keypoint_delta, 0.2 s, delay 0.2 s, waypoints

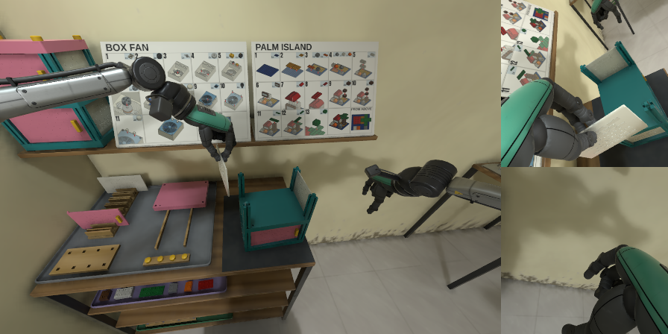R 388 434 381, -7 100 2, 29 0 96, 44, tips 15 6 125, 15 87 125, 6 43 75, -10 40 66, -21 39 60. L -76 251 370, 2 100 5, -94 4 -34, 0, tips 15 -39 124, 24 -53 126, 6 -54 124, -11 -43 56, -22 -42 51. Base. Head -6 36. Camera 1425, 0 61 79, 100 0 0

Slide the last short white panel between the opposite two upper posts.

R499499500501501495502501505t500500500i500501500m500500500r500500500l500500500 L544505505501500502503500498t502487495i498508497m500505497r500500500l501501500 B500500500 E501499
